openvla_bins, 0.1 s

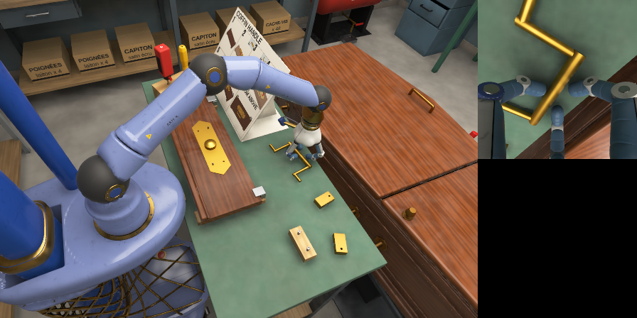R 214 -15 1035, -3 61 79, 87 -38 33, 33, tips 0 -25 133, 21 12 133, -21 12 133. Base. Camera 809, 2 -61 -79

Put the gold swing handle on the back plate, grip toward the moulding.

128 128 128 128 128 128 41 128 128 128 128 128 128 128 128 128 128 128 128
